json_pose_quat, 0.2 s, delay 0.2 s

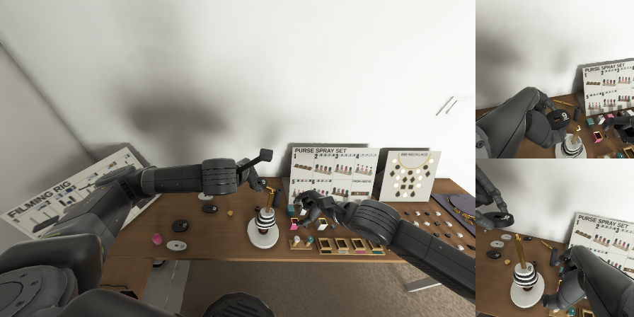R 400 -102 1001, -6 46 -89, 99 12 0, 43, tips 15 7 125, 15 86 125, 7 44 74, -10 40 66, -22 39 59. L 414 47 1093, 20 -49 -85, -92 -38 0, 25, tips 16 -19 125, 15 -73 126, 7 -45 63, -10 -43 56, -22 -42 51. Base. Head 15 42. Camera 73 21 1494, 72 20 -66, 26 -97 0
{"right": {"position": [0.400, -0.102, 1.001], "rotation": [0.179, -0.642, -0.728, -0.159], "gripper": 0.043, "thumb": [0.015, 0.007, 0.125], "index": [0.015, 0.086, 0.125], "middle": [0.007, 0.044, 0.074], "ring": [-0.010, 0.040, 0.066], "little": [-0.022, 0.039, 0.059]}, "left": {"position": [0.414, 0.047, 1.093], "rotation": [0.154, 0.798, -0.535, 0.230], "gripper": 0.025, "thumb": [0.016, -0.019, 0.125], "index": [0.015, -0.073, 0.126], "middle": [0.007, -0.045, 0.063], "ring": [-0.010, -0.043, 0.056], "little": [-0.022, -0.042, 0.051]}, "base": [0.000, 0.000, 0.000], "head": [0.264, 0.724]}

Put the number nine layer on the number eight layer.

{"right": {"position": [0.400, -0.101, 1.001], "thumb": [0.016, 0.007, 0.125], "index": [0.015, 0.087, 0.125], "little": [-0.021, 0.039, 0.059]}, "left": {"position": [0.413, 0.034, 1.093], "gripper": 0.010, "thumb": [0.017, -0.028, 0.123], "index": [0.016, -0.064, 0.124], "middle": [0.007, -0.045, 0.062], "ring": [-0.011, -0.042, 0.056]}, "base": [0.000, 0.000, -0.001], "head": [0.266, 0.724]}
